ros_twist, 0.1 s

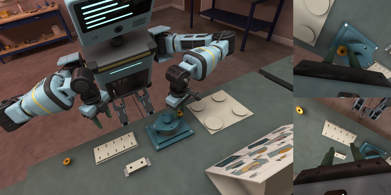R 392 -183 193, 0 0 -100, -62 78 0, 50. L 443 140 105, 0 0 -100, 35 -94 0, 40. Base. Camera 883 -104 676, -72 18 -67, 37 91 -16

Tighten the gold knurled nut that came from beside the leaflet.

right_twist: {linear: {x: 0.000, y: 0.000, z: 0.000}, angular: {x: 0.00, y: 0.00, z: 0.00}}
right_gripper: {position: 0.050}
left_twist: {linear: {x: 0.009, y: -0.004, z: 0.000}, angular: {x: 0.00, y: 0.00, z: 1.93}}
left_gripper: {position: 0.040}
cmd_vel: {linear: {x: 0.000, y: 0.000}, angular: {z: 0.00}}
